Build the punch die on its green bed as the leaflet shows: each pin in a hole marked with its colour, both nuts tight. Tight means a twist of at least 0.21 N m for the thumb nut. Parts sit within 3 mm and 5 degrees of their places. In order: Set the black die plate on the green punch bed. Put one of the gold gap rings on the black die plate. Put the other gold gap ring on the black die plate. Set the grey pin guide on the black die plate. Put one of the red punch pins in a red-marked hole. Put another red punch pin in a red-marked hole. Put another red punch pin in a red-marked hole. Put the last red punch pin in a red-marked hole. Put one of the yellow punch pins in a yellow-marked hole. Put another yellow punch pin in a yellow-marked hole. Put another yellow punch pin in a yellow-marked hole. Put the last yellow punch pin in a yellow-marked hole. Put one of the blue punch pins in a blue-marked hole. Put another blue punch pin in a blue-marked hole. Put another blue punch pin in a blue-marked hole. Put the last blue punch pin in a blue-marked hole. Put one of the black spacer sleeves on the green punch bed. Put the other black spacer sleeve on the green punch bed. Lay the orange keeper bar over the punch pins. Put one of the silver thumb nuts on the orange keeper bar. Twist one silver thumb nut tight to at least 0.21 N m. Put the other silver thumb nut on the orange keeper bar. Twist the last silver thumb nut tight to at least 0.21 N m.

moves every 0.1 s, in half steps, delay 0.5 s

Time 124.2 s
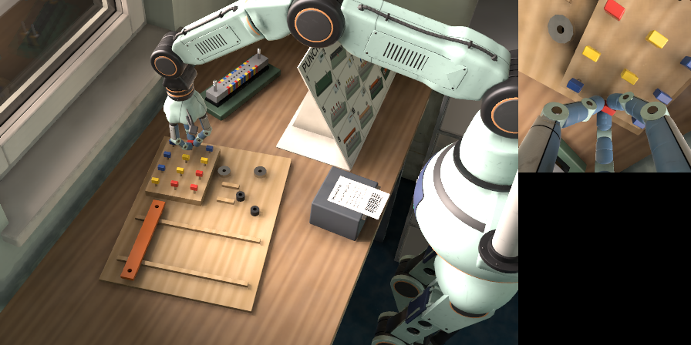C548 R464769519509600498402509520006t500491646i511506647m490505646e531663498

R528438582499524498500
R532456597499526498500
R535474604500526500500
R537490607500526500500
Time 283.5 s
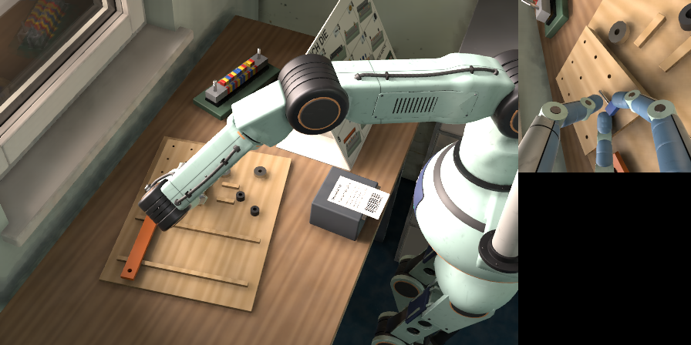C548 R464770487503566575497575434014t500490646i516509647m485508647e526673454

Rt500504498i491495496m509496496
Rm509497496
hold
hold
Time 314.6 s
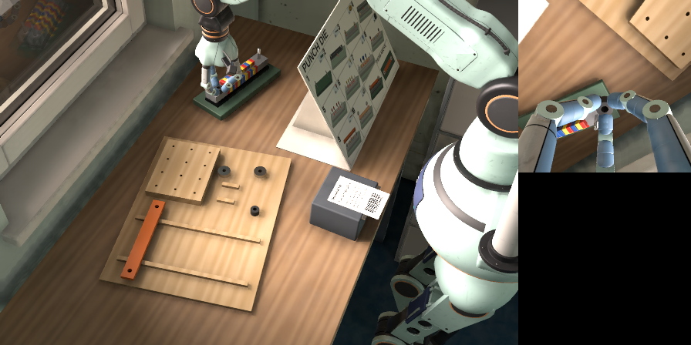C548 R479750546501600499400501509013t500486646i513505646m486509646e544645512

Rm510494495
Rm511493494
Rm512493494
R503502496
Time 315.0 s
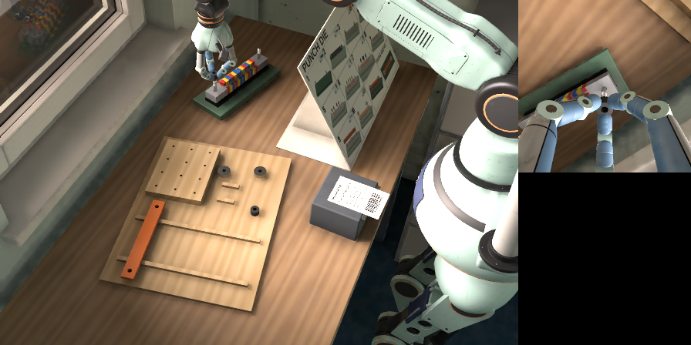C548 R475753563500600499401500517013t500487646i512506646m485508646e542657520

R503504494
R503506494
R501508497
R500510500
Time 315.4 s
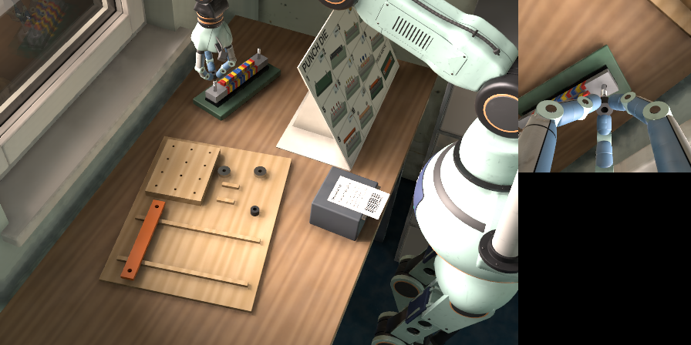C548 R475753564500600500401500517014t500486646i512507646m484508646e542658520

R498512501
R500512500
R500512500t499504498m513493493
R500512500
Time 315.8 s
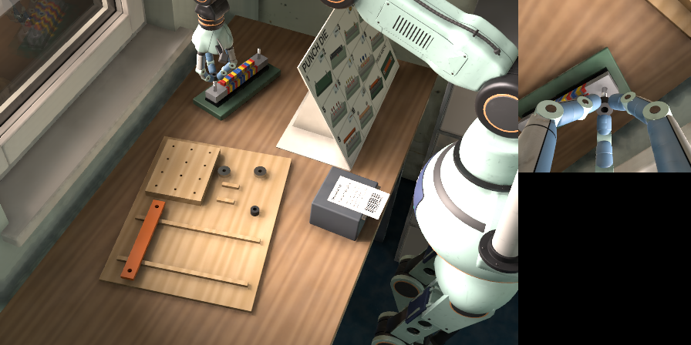C548 R476754563500600500401500517014t500486646i512507646m484508646e542657519

R500512500
R500512500t499504498i494500497m512494494
R500512500
R500512500
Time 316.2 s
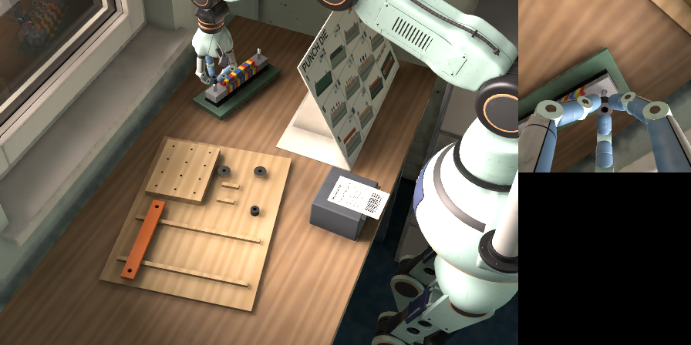C548 R475756563500600500401500517014t500486646i512507646m484508646e542659520

R500512500
R500496500t499504498
Rt499504498
Rt499504498
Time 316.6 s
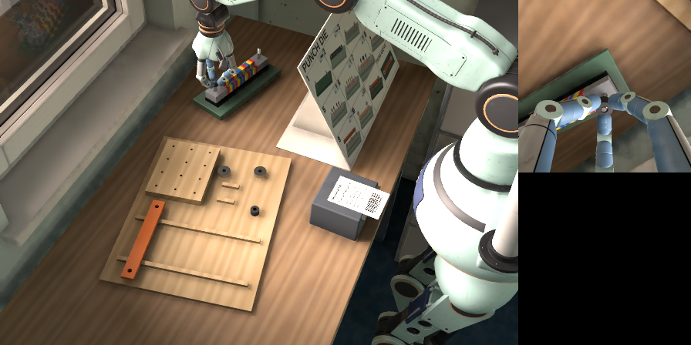C548 R475759563500600500401500517014t500486646i512507646m485508646e541660520

Rt499504498
hold
hold
R500496500
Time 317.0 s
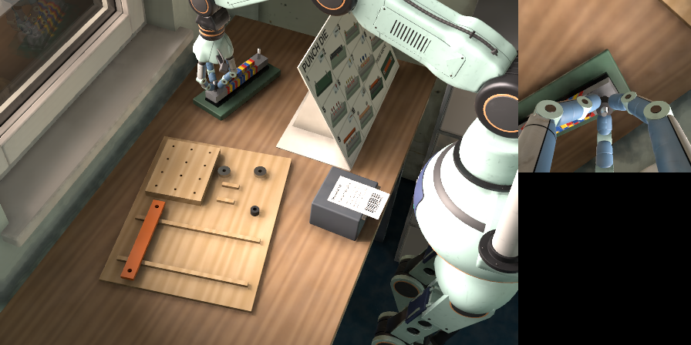C548 R475761563500600500401500517014t500486646i512507646m485508646e541661520

R501496502
hold
R500498500
hold
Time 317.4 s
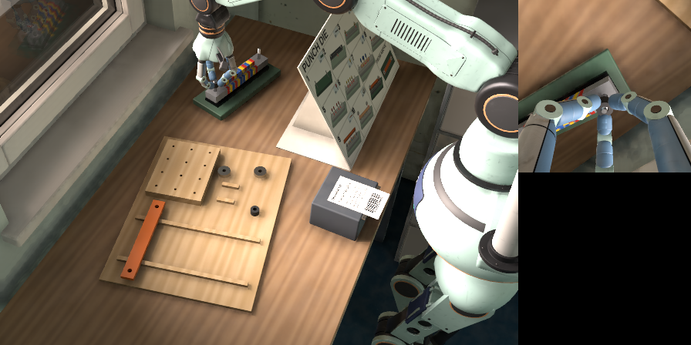C548 R476760563500600500401500517014t500486646i512507646m485508646e541660520

hold
hold
R500504500
R500508500
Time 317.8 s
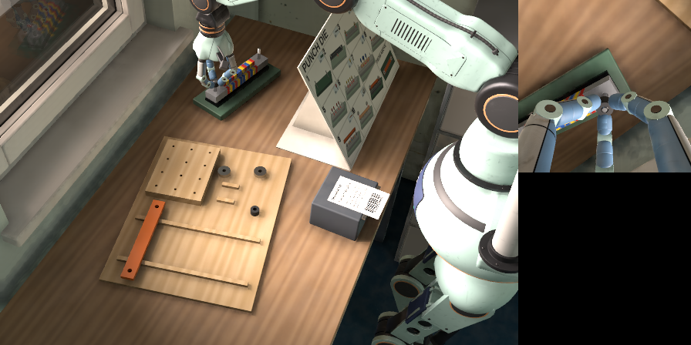C548 R476759563500600500401500517014t500486646i512507646m485508646e542660520

R500510500
R503512501
R503512501
R500512500
R500512500
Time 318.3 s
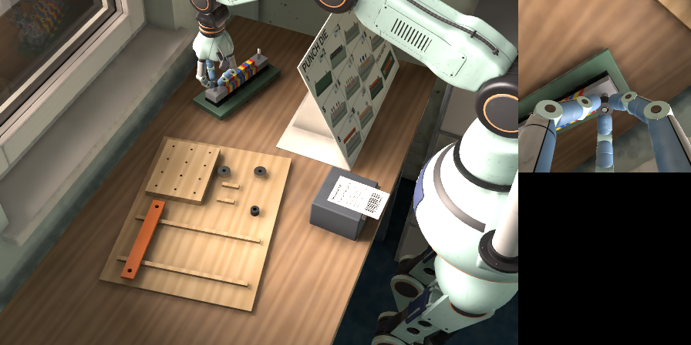C548 R476759563500600500401500517014t500486646i512507646m485509646e541660520

R500512500
R500510500
R500506500t499504499i493500498m513493494
hold
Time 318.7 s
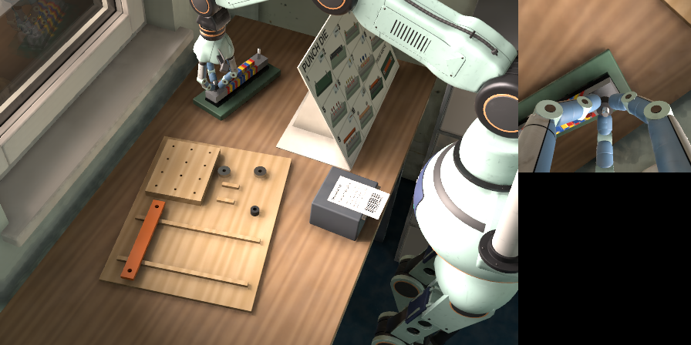C548 R476762563500600500401500517014t500486645i512507646m485509646e541661520

hold
Rt499504498m511494494
Rt499503499i495500498m508495496
Rt500501500i498500500m502499499
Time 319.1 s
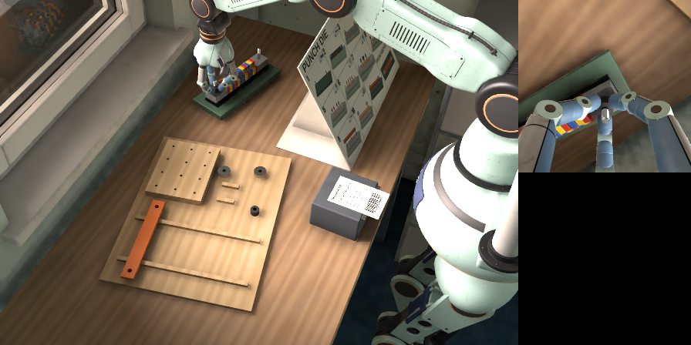C548 R476764563500600500401500517014t500486645i512507646m485509646e541663520

Rt500499500i501501500m499501500
Rt500496500i503502500m497502500
Rt500494500i506503500m496502500
Rt500493500i506504500m495503500
Rm498501500
hold
R500494500
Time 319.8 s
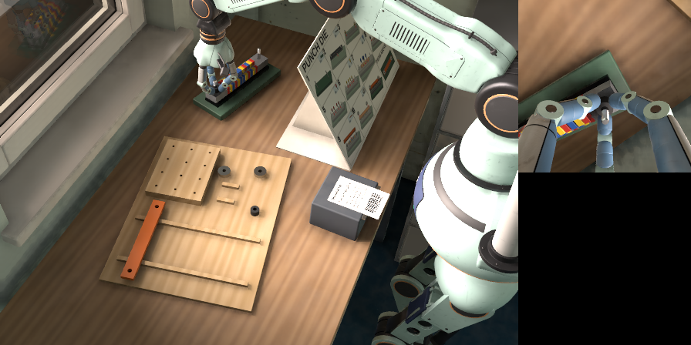C548 R476764563500600500401500517016t500485646i513507647m484509646e541663520

R500472500
R502450495
R507436471500502500500
R515436444499504498500
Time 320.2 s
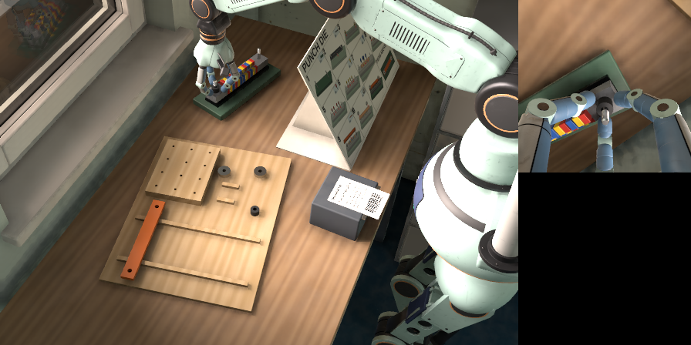C548 R476764563500600500401500517028t500478646i519511646m480512646e541663521

R525454416499504498500
R532478394500506500500
R533492384500508500500
R533500384499508498500
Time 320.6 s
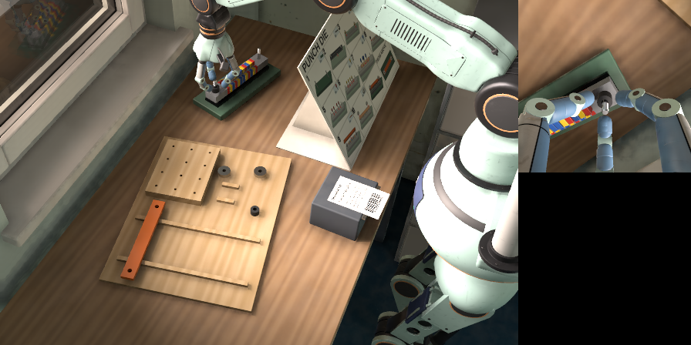C548 R476760563500600500401500517029t500478646i520512646m480511646e542659520

R534506386499508498500
R535512388499508498500
R534516386499508498500
R532520387499508498500
